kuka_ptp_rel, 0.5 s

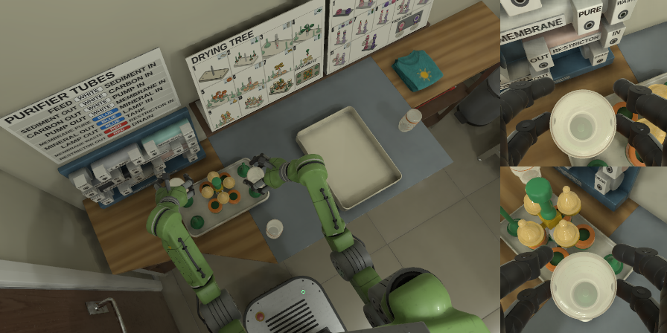R joints -1 -16 84 60 66 -115 95, 588 -71 238, 47 47 -74, 71 -71 0, 51, tips 18 -34 147, 18 33 147, -18 34 146, -18 -35 147. L joints 4 3 69 55 51 -107 103, 683 168 239, 62 -25 -74, -38 -92 0, 51, tips 18 33 147, 18 -33 146, -18 -35 147, -18 34 147. Torso joints 734. Base. Camera 262 109 1397, 29 -15 -95, -47 -88 -1

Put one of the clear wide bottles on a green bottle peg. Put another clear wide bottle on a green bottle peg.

R: PTP_REL {A1 0.24, A2 -3.32, A3 -7.63, A4 3.06, A5 -4.83, A6 9.81, A7 -8.77}
L: PTP_REL {A1 -0.13, A2 -3.94, A3 -5.63, A4 2.23, A5 -4.18, A6 9.52, A7 -6.46}
L: GRIP(50.9)
